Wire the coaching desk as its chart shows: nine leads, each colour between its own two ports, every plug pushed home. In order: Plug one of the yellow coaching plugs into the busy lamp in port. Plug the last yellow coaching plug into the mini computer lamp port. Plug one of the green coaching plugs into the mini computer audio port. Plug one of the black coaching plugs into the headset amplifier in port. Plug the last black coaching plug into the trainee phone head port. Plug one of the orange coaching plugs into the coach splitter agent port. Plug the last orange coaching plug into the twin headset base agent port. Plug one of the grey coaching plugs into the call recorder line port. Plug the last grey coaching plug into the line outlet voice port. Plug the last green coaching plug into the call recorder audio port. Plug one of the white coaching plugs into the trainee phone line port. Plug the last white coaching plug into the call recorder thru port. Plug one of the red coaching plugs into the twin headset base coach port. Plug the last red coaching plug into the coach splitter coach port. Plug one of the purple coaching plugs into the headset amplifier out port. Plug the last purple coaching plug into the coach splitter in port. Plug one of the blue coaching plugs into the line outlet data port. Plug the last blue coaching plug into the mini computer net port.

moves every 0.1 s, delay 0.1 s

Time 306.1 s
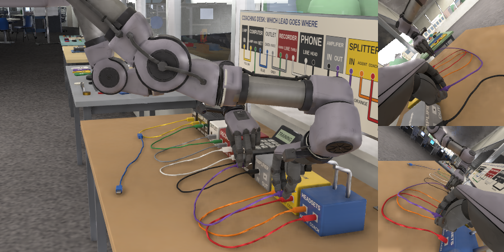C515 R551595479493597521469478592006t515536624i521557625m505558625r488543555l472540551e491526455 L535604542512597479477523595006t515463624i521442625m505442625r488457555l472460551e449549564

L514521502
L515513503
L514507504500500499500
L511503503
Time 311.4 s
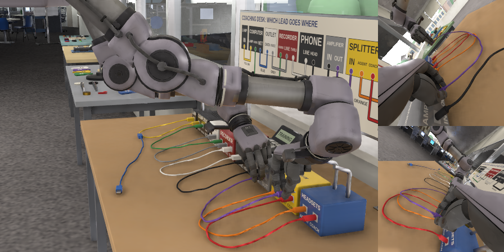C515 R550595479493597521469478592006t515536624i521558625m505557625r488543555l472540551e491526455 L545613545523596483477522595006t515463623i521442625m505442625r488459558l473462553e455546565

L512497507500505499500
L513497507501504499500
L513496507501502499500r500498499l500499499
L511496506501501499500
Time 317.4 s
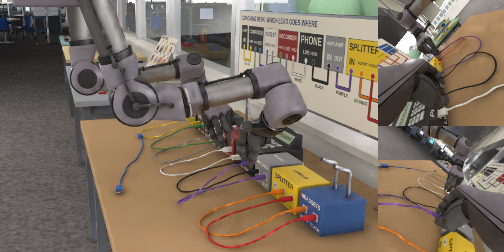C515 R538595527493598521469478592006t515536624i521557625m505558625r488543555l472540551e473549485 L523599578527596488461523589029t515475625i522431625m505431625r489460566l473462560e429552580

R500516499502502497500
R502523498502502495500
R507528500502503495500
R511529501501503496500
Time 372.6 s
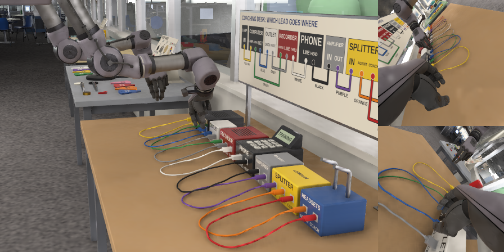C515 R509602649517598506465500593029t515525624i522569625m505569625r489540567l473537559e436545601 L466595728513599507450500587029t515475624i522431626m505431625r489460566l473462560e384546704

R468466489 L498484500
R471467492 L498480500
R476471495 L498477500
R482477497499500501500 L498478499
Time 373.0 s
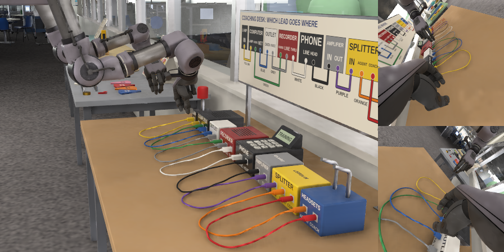C515 R496588645518598507464500593029t515525624i522569625m505569625r489540567l473537559e424550596 L465587728513599507450500587029t515475624i522431626m505431625r489460566l473462560e383547704

R487484498 L499484499
R492489499 L499489500
R496494500 L499494500
R498498500
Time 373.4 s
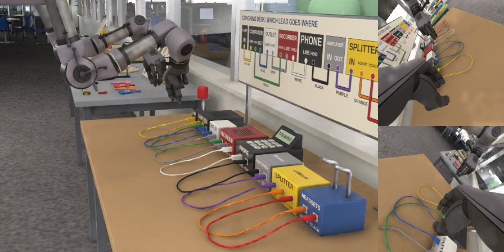C515 R490580644518598506464500593029t515525624i522569625m505569625r489540567l473537559e419551596 L464580728513599507450500587029t515475624i522431626m505431625r489460566l473462560e383546704

hold
R500500500
hold
hold
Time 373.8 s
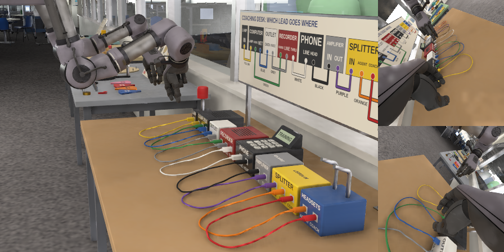C515 R489579644517598506464500593029t515525624i522569625m505569625r489540567l473537559e419551596 L464579728513599507450500587029t515475624i522431626m505431625r489460566l473462560e383546704

hold
hold
hold
hold
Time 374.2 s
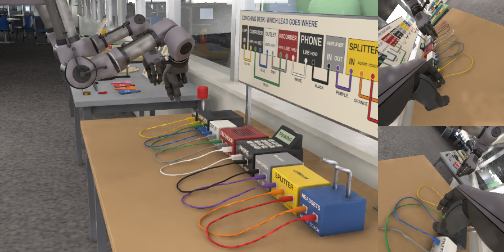C515 R489579644517598506464500593029t515525624i522569625m505569625r489540567l473537559e419551596 L464579728513599507450500587029t515475624i522431626m505431625r489460566l473462560e383546704

done
